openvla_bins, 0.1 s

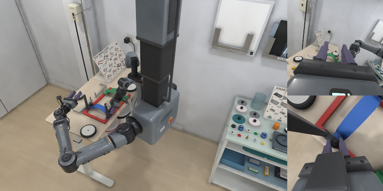R -278 134 1811, -46 78 43, -38 -61 70, 27. L -476 -18 1524, 34 -71 61, 92 11 -39, 43. Base. Camera 2228, -1 -75 -66

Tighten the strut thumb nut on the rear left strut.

129 128 128 128 140 138 101 128 128 128 128 128 128 118 128 128 128
